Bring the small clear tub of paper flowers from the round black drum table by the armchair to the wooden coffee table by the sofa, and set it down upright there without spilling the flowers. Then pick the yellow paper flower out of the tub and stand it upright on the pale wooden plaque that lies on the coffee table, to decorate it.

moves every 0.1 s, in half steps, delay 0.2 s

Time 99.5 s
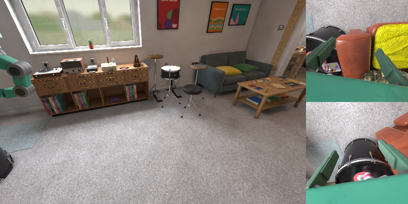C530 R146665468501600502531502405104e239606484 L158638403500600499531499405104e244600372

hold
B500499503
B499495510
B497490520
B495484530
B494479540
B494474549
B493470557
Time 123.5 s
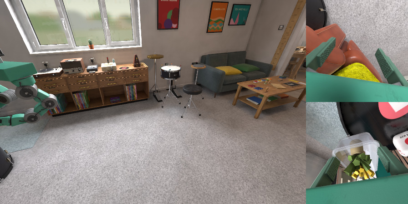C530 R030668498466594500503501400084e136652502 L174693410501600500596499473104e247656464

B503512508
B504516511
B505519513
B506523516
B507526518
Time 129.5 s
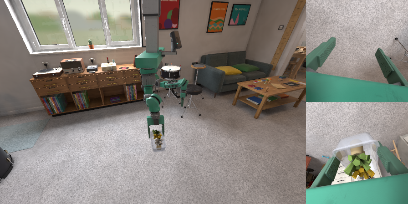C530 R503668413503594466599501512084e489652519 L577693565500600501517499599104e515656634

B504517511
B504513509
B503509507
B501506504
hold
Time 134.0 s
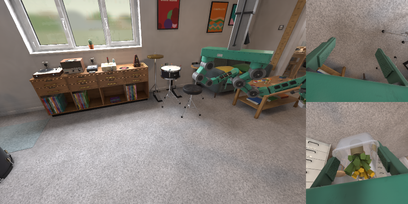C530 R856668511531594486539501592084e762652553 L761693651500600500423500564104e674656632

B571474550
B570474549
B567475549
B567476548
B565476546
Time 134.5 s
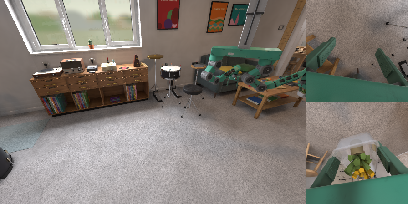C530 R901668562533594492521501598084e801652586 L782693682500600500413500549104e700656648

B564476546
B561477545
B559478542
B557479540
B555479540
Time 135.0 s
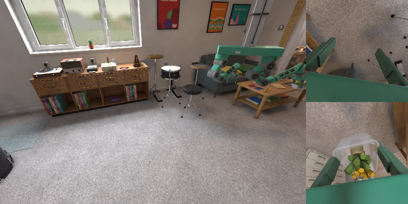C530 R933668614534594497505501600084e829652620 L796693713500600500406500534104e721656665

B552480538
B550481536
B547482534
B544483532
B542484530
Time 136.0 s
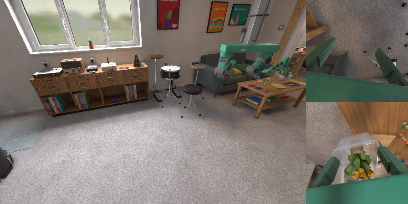C530 R962668699534594506480501598084e857652676 L805693761500600500400500509104e741656694

B515507516
B514506513
B512504511
B509503509
B506502506
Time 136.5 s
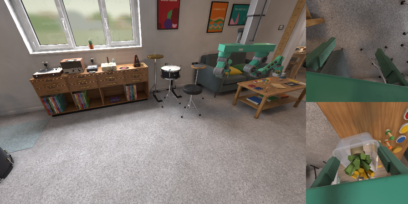C530 R957668715533594508475501597084e854652688 L796693769499600500400499504104e737656699

B504501503
hold
hold
hold
hold
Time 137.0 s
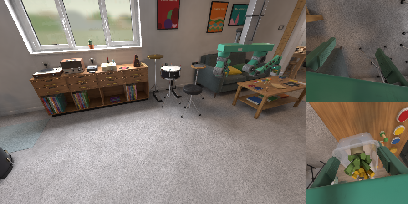C530 R955668720533594508473501596084e854652690 L794693771499600500400499503104e737656700

hold
hold
R501504501
R499512501e500512500
R497524503
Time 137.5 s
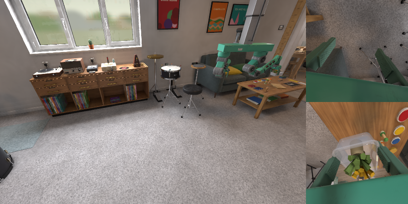C530 R955668720533594508473501596084e854652690 L794693771499600500400499503104e737656700

R497534506
R499542507
R499550510
R497560511
R497566514
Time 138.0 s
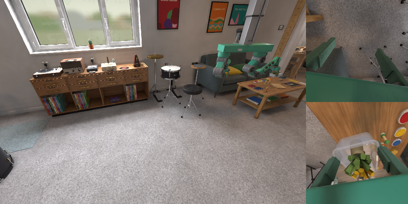C530 R955677721533594508473501596084e852656690 L794693771499600500400499503104e737657700

R497572514
R497570514
R497572511
R497572511
R497570511
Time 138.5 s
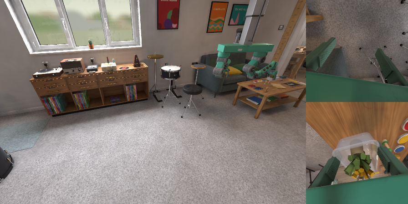C530 R954692724533594508473501596084e848660688 L794693771499600500400499503104e737657700

R496568513
R494562511
R496558510
R497548508
R497540508
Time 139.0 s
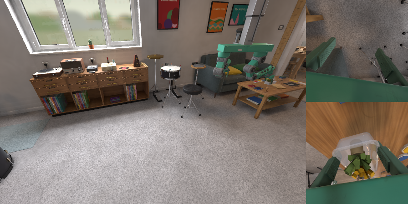C530 R953709727533594508473501596084e845664687 L794693771499600500400499503104e737657700

R497526506
R500518503
R500508500
hold
hold
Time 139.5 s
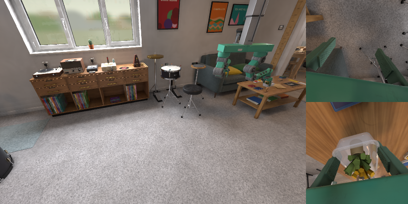C530 R953717728533594508473501596084e844665687 L794693771499600500400499503104e737657700

hold
R500504503
R500508503
R501510501
R501510499
R501512499
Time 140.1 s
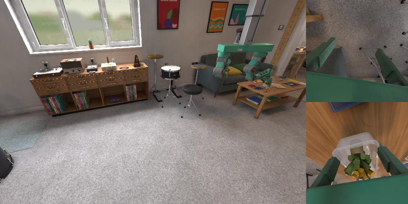C530 R953718729533594508473501596084e844665687 L794693771499600500400499503104e737657700

R500514497
R500512500
R500512500
R500510500
R500510500
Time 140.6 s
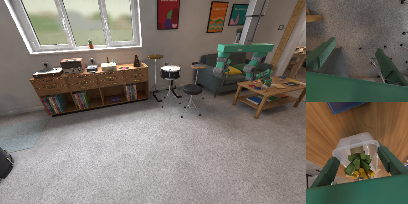C530 R953721728533594508473501596084e844666687 L794693771499600500400499503104e737657700

R500508500
R500508503
R500506500
R500504500
hold
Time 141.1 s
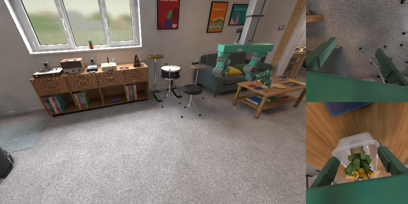C530 R953724729533594508473501596084e844666687 L794693771499600500400499503104e737657700

R500502500
R500504500
R500504500
R500504500
hold
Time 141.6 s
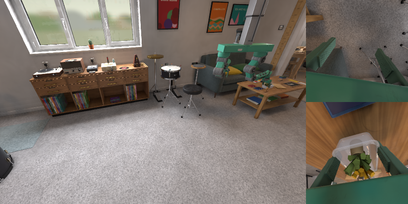C530 R953724728533594508473501596084e844666687 L794693771499600500400499503104e737657700

R500504500
R500506500
R500500500
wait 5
R500500500500500500518
hold
hold
hold
hold
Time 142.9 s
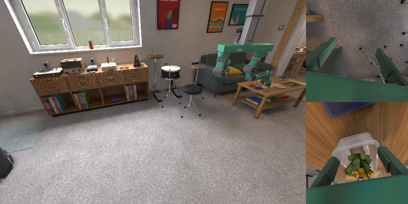C530 R953724728533594508473501596085e844666687 L794693771499600500400499503104e737657700

hold
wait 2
R500498500
R500494500
R500488500499500501500
R497484500499500504500
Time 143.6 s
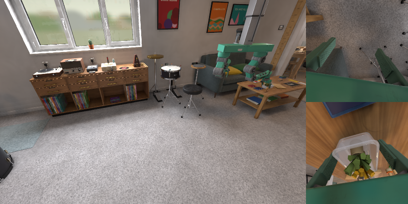C530 R953724728533594508473501596102e844666687 L794693771499600500400499503104e737657700

R500480500499500504500
R503478500499500504500
R506474500499500504500
R508472503499500504500
R516476504499500504500
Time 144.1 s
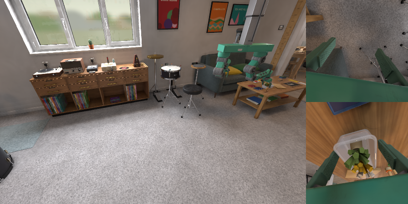C530 R953720728531595507473502596102e846665688 L794693771499600500400499503104e737657700

R521480504497500506500
R525488506499500507500
R527492507499500507500
R524498507
R523502506499500504500
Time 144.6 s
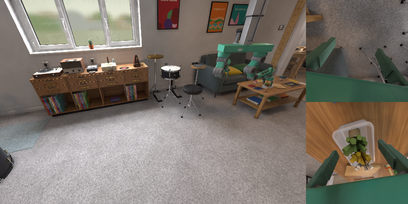C530 R957715730526596506473502596102e854664691 L794693771499600500400499503104e737657700

R518506504
R517504506500500503500
R513504504
R508502503499500501500
hold
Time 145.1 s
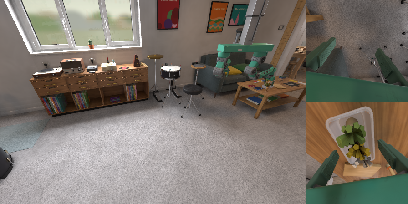C530 R963715731523597505473501596102e860663693 L794693771499600500400499503104e737657700

hold
hold
R500500500500500500460
R500500500500500500460
R500500500500500500460
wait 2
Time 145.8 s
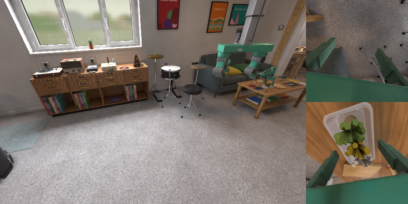C530 R963716731523597504473502596102e861663694 L794693771499600500400499503104e737657700

R500500500500500500460
R500500500500500500466
hold
hold
hold
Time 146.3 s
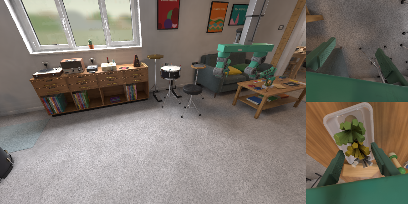C530 R963716731523597504473502596053e861663694 L794693771499600500400499503104e737657700

hold
hold
R500500500500500500488
hold
hold
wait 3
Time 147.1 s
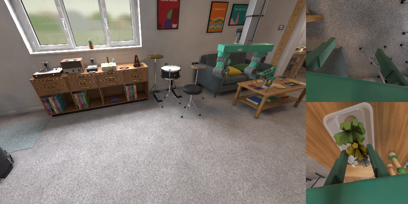C530 R963716731523597504473502596039e861663694 L794693771499600500400499503104e737657700

hold
hold
R500500500500500500495
hold
hold
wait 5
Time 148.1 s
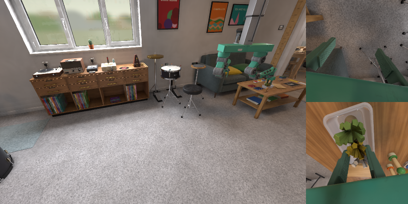C530 R963716731523597504473502596038e861663694 L794693771499600500400499503104e737657700

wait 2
R500498500
R500496500
R500492500
R500488500
R500484500
R500482500
R501478501
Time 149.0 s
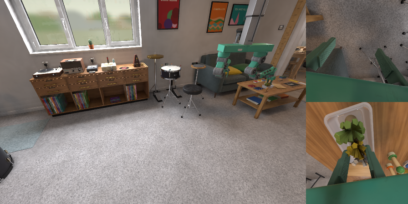C530 R963714731523597504473502596038e861662694 L794693771499600500400499503104e737657700

R501476501
R501474499
R501472499
R500470500
R500470500
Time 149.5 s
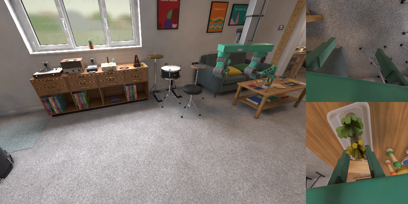C530 R963708731523597504473502596038e862661694 L794693771499600500400499503104e737657700

R499472499
R499470499
R499472501
R499472501
R500474500
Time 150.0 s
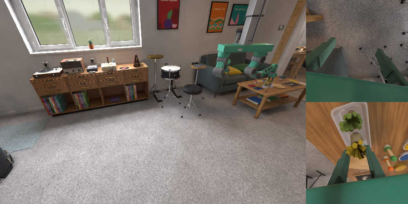C530 R963701731523597505473502596038e862659694 L794693771499600500400499503104e737657700

R501476499
R501478499
R501478501
R500482500
R501484501
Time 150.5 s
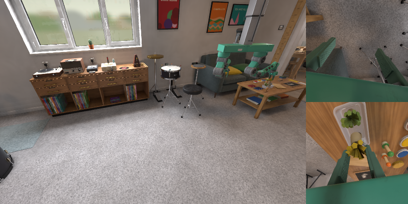C530 R963694731523597504473502596038e863657695 L794693771499600500400499503104e737657700

R500490500
R500494500
hold
hold
hold
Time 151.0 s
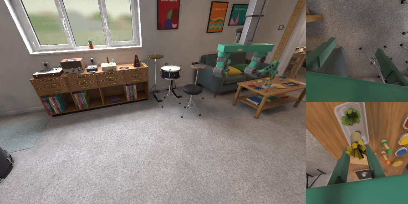C530 R963692731523597504473502596038e864656695 L794693771499600500400499503104e737657700

R504500501
R510498501
R517498503
R525498503
R537498503
R547494504
R554494506
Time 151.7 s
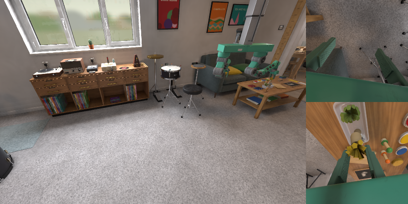C530 R967692732523597504473502596038e868655696 L794693771499600500400499503104e737657700

R558496507
R564498507
R568500508
R574502508
R576504508
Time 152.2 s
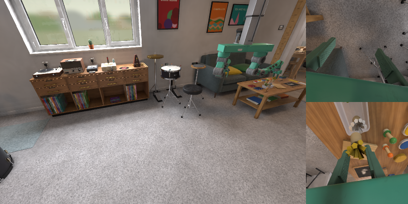C530 R982691734522597504473502596038e881651700 L794693771499600500400499503104e737657700

R576510508
R574516508
R569524510
R561528510
R554534508
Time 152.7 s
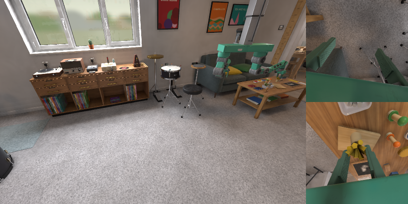C530 R999694736522597504473502596038e897644704 L794693771499600500400499503104e737657700

R547538507
R538540507
R531540506
R525536503
R521532501
